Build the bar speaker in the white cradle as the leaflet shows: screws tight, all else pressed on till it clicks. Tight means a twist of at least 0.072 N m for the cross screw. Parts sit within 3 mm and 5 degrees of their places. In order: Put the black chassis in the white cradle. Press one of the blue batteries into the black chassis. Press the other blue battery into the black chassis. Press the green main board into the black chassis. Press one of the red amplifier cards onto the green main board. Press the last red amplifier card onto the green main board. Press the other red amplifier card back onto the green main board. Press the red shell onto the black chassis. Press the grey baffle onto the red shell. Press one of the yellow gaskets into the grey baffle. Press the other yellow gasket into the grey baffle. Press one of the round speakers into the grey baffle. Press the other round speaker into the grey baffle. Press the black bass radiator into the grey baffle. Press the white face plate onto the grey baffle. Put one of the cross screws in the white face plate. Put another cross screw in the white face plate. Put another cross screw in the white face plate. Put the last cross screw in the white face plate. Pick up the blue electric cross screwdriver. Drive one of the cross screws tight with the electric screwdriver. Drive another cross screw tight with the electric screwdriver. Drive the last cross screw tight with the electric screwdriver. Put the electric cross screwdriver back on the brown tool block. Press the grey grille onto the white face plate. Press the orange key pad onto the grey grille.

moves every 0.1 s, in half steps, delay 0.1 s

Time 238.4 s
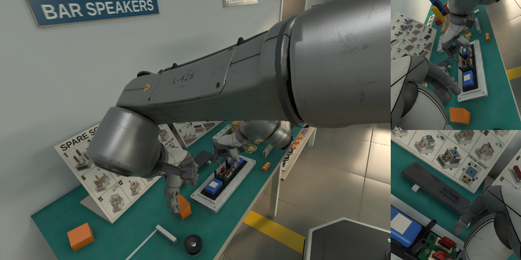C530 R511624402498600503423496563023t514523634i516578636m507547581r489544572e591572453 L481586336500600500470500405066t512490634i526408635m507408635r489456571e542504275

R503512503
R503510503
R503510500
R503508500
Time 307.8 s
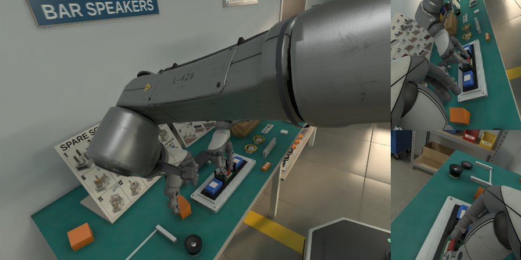C530 R513627400520596479435497424009t516533634i517568635m507548568r489546560e594566472 L481586336500600500470500405066t512490634i526408635m507408635r489456571e542504275

Rt497511497i501490498
R503498500t497510498i501491498
R503496500t497509498
R502496501t497509498i501492498r500500501
R502496501t498509498m500500501
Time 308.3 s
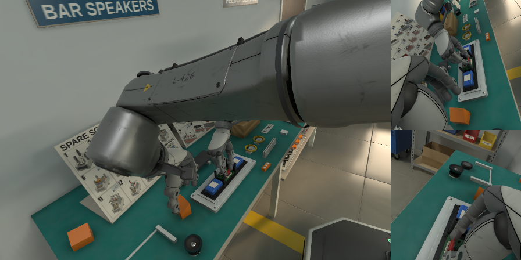C530 R513627400520596479435497424010t515532635i517568636m507548568r489546560e594565472 L481586336500600500470500405066t512490634i526408635m507408635r489456571e542504275

R503494500t498508498i501493498m500500502r500500502
R504494501t498508498r500499501
R504494501t498508498r500499501e495492496
Rt498508498m500500501e494492495
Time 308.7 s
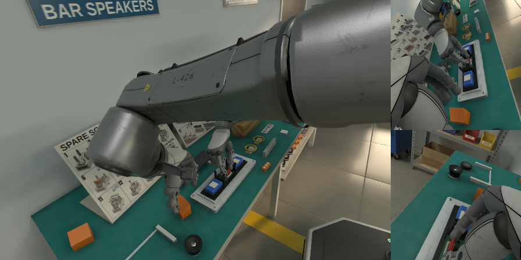C530 R513626400520596479435497424010t515532635i517568636m507548570r489546562e594565472 L481586336500600500470500405066t512490634i526408635m507408635r489456571e542504275

R502496501t498508498r500500501
Rt498508498
Rt498508498
Rt498508498i500494498m500500501
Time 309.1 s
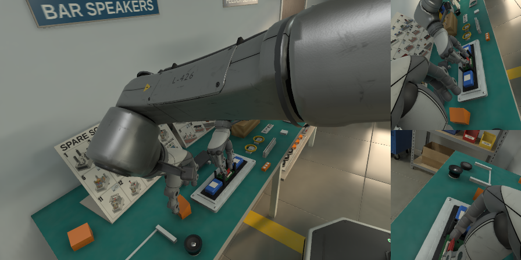C530 R513626400520596479435497424010t515532635i517568636m507548570r489546563e594564472 L481586336501600500470500405066t512490634i526408635m507408635r489456571e542504275

Rt498511497i500491498m500499500
R503500500t498511497i501491498m500500499r500500499
Rt498511497m500501498r500501498
R504502501t498510497i502490497m500501498
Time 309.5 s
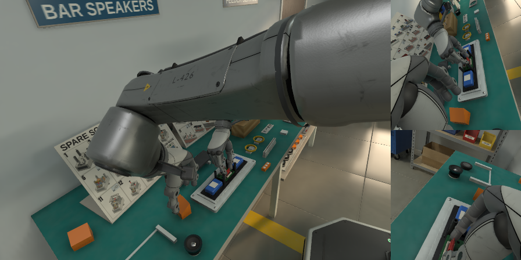C530 R513626400520596479435497424010t516533635i517568636m507548569r489546561e594564472 L481586336500600500470500405066t512490634i526408635m507408635r489456571e542504275

Rt498510497
Rt498510497m500500499
R503498500t498510497r500500499
Rt498510497
Rt498511497
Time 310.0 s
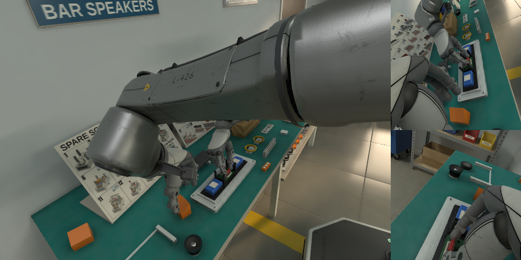C530 R513627400520596479435497424010t516532634i517568636m507549568r489547560e594564472 L481586336500600500470500405066t512490634i526408635m507408635r489456571e542504275

R503500500t499516496i502486496
Rt499518495i502484495
R503500500t499518495
R503502500t499518495
Rt499517495
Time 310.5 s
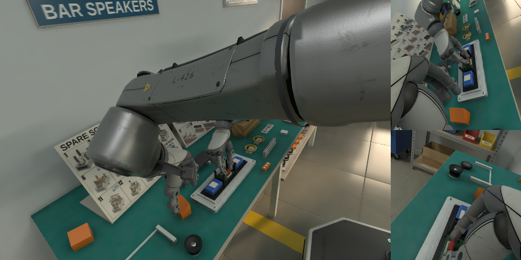C530 R513627400520596479435497424009t516533634i517568636m507549568r489547560e594565472 L481586336500600500470500405066t512490634i526408635m507408635r489456571e542504275

R503502503t499517495
R503504503t499517495
R502504501t499518495
Rt499517495
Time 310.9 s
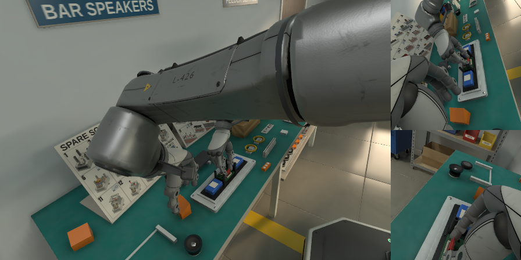C530 R513627400520596479435497424009t516533634i517567636m507549568r489547560e594565472 L481586335500600500470500405066t512490634i526408635m507408635r489456571e542504275

Rt499517495
Rt499517495
Rt499517495
Rt499517495
Rt499517495
Rt499517495
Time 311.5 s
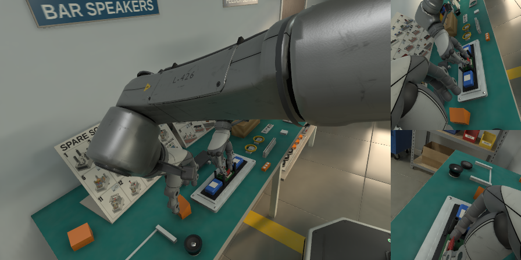C530 R513627400520596479435497424009t516533634i517567636m507549568r489547560e594565472 L481586336500600500470500405066t512490634i526408635m507408635r489456571e541504275

Rt499517495
Rt500509497
Rt500505499i501497499
Rt499502500i500499500
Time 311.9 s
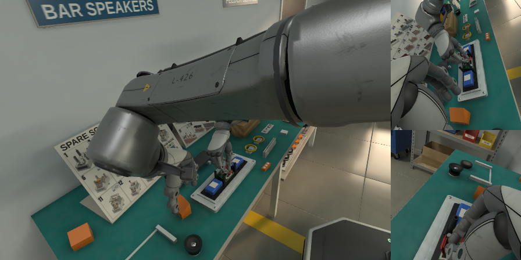C530 R513628400520596479435497424000t518543632i518557633m507549568r489547560e594565472 L481586336501600500470500405066t512490634i526408635m507408635r489456571e542504275

Rt499497501i499504501
Rt499497501i499503501m500499502r500499502
Rt499498501m500499504r500499503
Ri500501501r500499504
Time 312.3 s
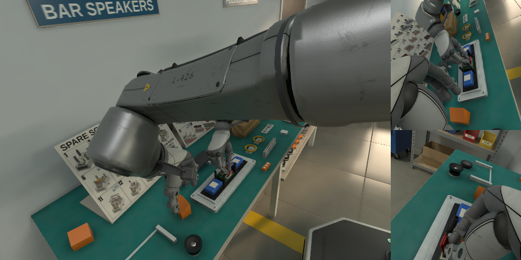C530 R513628400520596479435497424000t517542633i518560634m507548569r489546561e594565471 L481586335500600500470500405066t512490634i526408635m507408635r489456571e542504275

R504498501m500500503
Ri500499500
Rt500501500
Rr500499501
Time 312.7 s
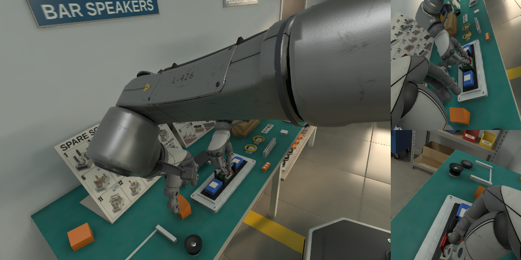C530 R513628400520596479435497424000t517542633i518560634m507548573r489545564e594565472 L481586336500600500470500405066t512490634i526408635m507408635r489456571e542504275

hold
R503498500
Ri500499500
R503498500502500501500
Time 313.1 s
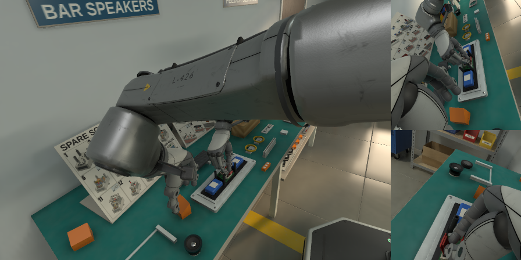C530 R513628400520596479435497424000t517542633i518560634m507548573r489544565e594565472 L481586336500600500470500405066t512490634i526408635m507408635r489456571e542504275

hold
hold
hold
hold
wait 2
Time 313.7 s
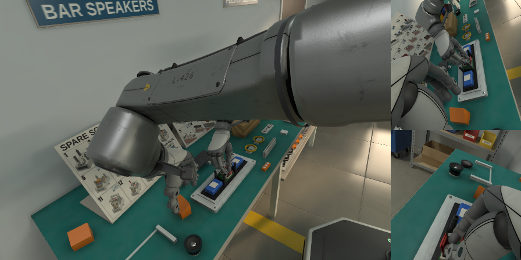C530 R513628400520596479435497424000t517542633i518559634m507548573r489544565e594565472 L481586336500600500470500405066t512490634i526408635m507408635r489456571e542504275

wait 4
R503498500500500503500
hold
R504498501
hold
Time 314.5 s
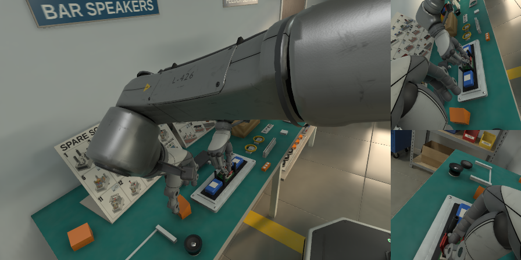C530 R513628400519596479435497424000t517542633i518559634m507548573r489544565e594565472 L481586336500600500470500405066t512490634i526408635m507408635r489456571e542504275

hold
hold
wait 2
R503498500
hold
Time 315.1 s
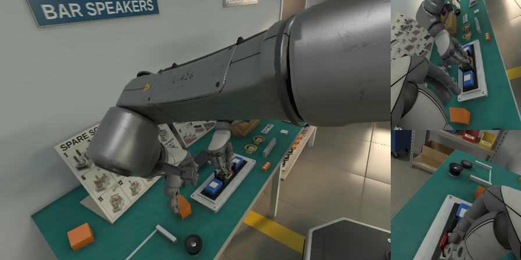C530 R513628400519596479435497424000t517542633i518559634m507548573r489544565e594565472 L481586336500600500470500405066t512490634i526408635m507408635r489456571e542504275

R503498500502500501500
hold
hold
hold
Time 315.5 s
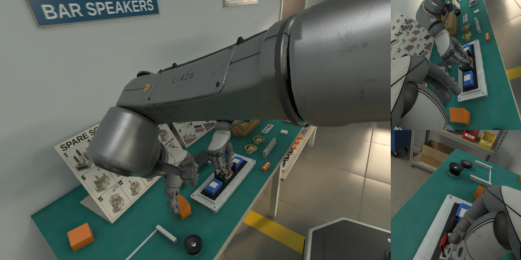C530 R513628400519596480435497424000t517542633i518559634m507548573r489544565e594565472 L481586336500600500470500405066t512490634i526408635m507408635r489456571e542504275

hold
R504498501
hold
hold
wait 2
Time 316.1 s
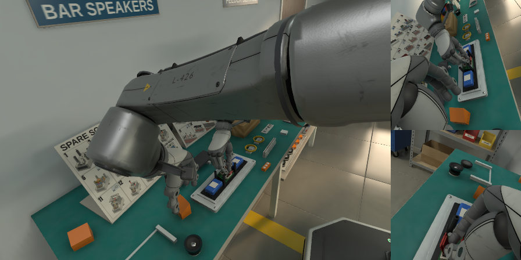C530 R513628400519596480435497424000t517542633i518559634m507548573r489544565e594565472 L481586336500600500470500405066t512490634i526408635m507408635r489456571e542504275

hold
R503498500502500501500
hold
hold
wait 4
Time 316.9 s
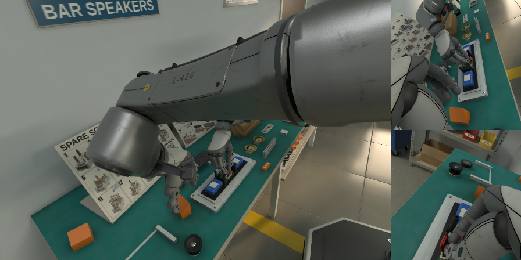C530 R513628400518596481435497424000t517542633i518559634m507548573r489544565e594565472 L481586336500600500470500405066t512490634i526408635m507408635r489456571e542504275

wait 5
R503498500500500503500
hold
hold
hold
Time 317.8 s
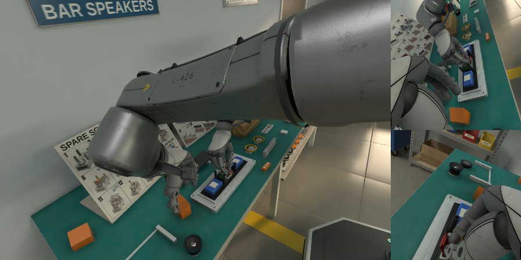C530 R513628400517597481435496424000t517542633i518559634m507548573r489544565e595565473 L481586336500600500470500405066t512490634i526408635m507408635r489456571e542504275

hold
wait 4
R504496501502500501500
hold
R503498500
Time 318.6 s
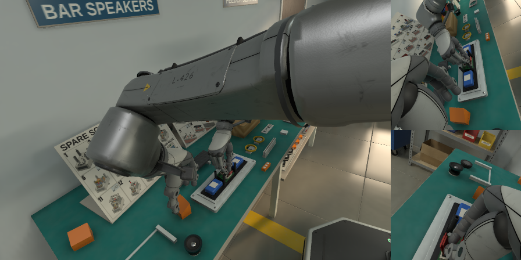C530 R513628400517597481435497424000t517542633i518559634m507548573r489544565e595565473 L481586336500600500470500405066t512490634i526408635m507408635r489456571e542504275

hold
hold
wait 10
R503498500502498501500
hold
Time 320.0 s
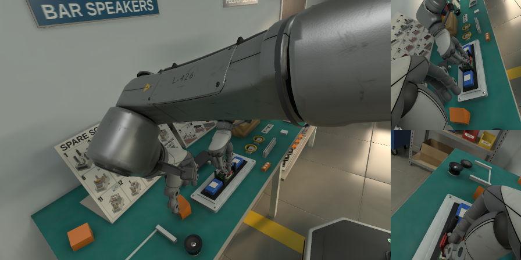C530 R513628400517597482435497424000t517542633i518559634m507548573r489544565e594565473 L481586336500600500470500405066t512490634i526408635m507408635r489456571e542504275

hold
R504498501
hold
hold
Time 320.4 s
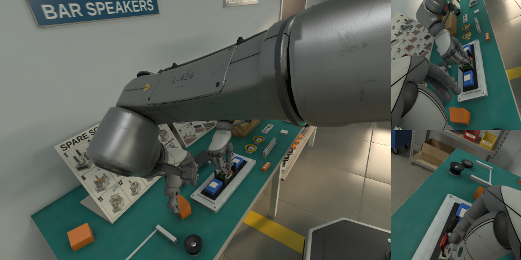C530 R513628400516597482436497423000t517542633i518559634m507548573r489544565e594565473 L481586336500600500470500405066t512490634i526408635m507408635r489456571e542504275

hold
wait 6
R503496500502500501500
hold
hold
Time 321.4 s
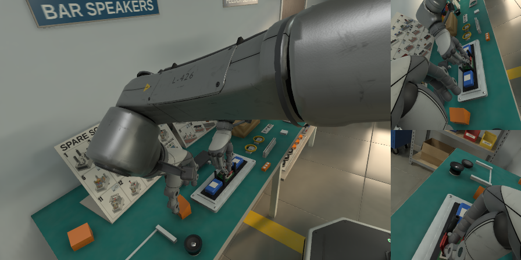C530 R513628400516597483436497423000t517542633i518559634m507548573r489544565e594565473 L481586336500600500470500405066t512490634i526408635m507408635r489456571e542504275

Rm500500501
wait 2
Rt500501500
Rt500501500
R503498500500500503500
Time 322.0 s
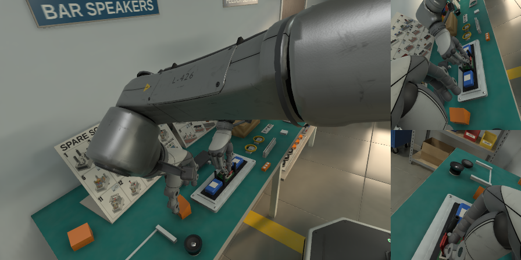C530 R513628400516597483436497423000t517543633i518559634m507548574r489544565e594565473 L481586336500600500470500405066t512490634i526408635m507408635r489456571e542504275

Ri500499500
hold
hold
Rt500501500
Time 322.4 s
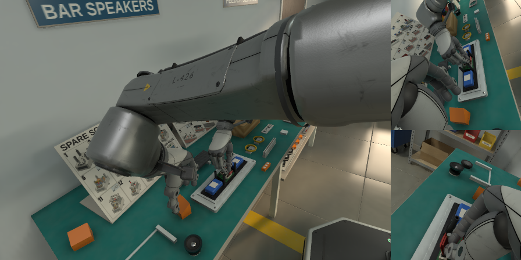C530 R513628400515597483436496423000t517543633i518558634m507548574r489544565e595565473 L481586336500600500470500405066t512490634i526408635m507408635r489456571e542504275

Rt500501500
Ri500499500
hold
R504498501
Rt500501500i500499500
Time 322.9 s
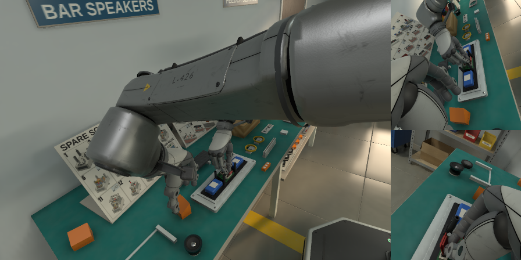C530 R513628400515597483436496423000t517543634i518558635m507548574r489544565e595565473 L481586336500600500470500405066t512490634i526408635m507408635r489456571e542504275

hold
R503498500502500501500t500502500
Rt500502499i500498499
R504498498t500501501i500500501m499499507r500499506
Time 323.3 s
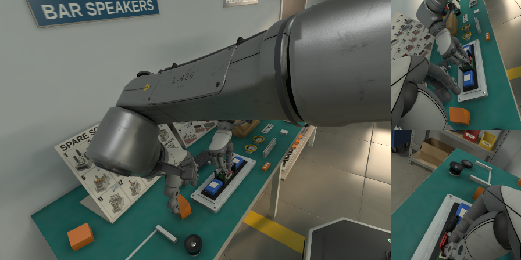C530 R513628400515598484436497423000t517543634i518558635m507548574r489544565e595565473 L481586336500600500470500405066t512490634i526408635m507408635r489456571e542504275

Rt500503501i500498501
hold
Rt501504499i501496499m500501500
Rt501506498i501494498m500500497r500501498
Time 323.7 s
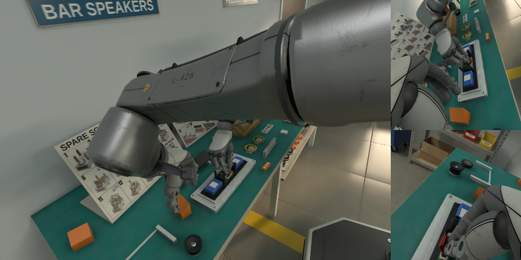C530 R513628400514598484436497423000t517544635i518558636m506547580r489543571e595565473 L481586336500600500470500405066t512490634i526408635m507408635r489456571e542504275

hold
Rt501506498i501494498m500500497r500500497
Rm500500497r500500497
hold
